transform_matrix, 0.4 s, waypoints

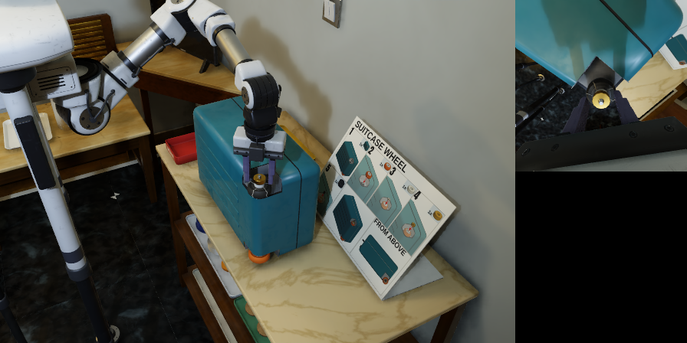R 558 -333 292, 0 1 -100, 79 -61 -1, 44. Base. Camera 153 -1120 1006, 36 70 -62, 89 -45 0
matrix: 0.614 0.789 -0.004 0.558 0.789 -0.614 0.006 -0.333 0.003 -0.007 -1.000 0.292; gripper: 0.044
base: 0.000 0.000 0.000

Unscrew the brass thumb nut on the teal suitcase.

matrix: 0.999 -0.033 0.002 0.558 -0.033 -0.999 0.008 -0.333 0.002 -0.008 -1.000 0.292
